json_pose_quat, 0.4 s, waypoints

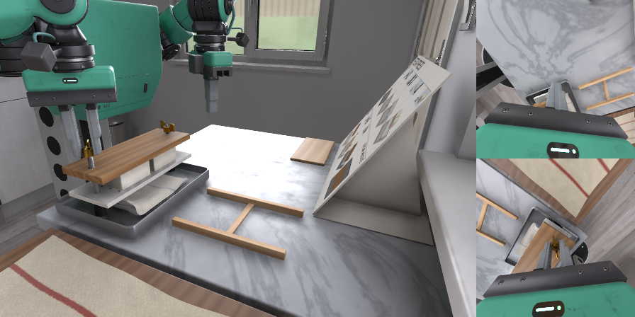R 393 -349 920, -1 1 -100, -70 -71 0, 17. L 459 -69 934, 0 0 -100, 83 -55 0, 0. Base. Camera 793 -641 1089, -39 83 -39, 90 43 1
{"right": {"position": [0.393, -0.349, 0.920], "rotation": [0.001, -0.925, 0.379, 0.004], "gripper": 0.017}, "left": {"position": [0.459, -0.069, 0.934], "rotation": [0.001, 0.881, 0.472, -0.001], "gripper": 0.000}, "base": [0.000, 0.000, 0.000]}

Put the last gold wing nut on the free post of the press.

{"right": {"position": [0.393, -0.350, 0.915], "rotation": [0.001, -0.925, 0.380, 0.004], "gripper": 0.000}, "left": {"position": [0.459, -0.070, 0.933], "rotation": [0.001, 0.882, 0.471, 0.000]}, "base": [0.000, 0.000, 0.001]}
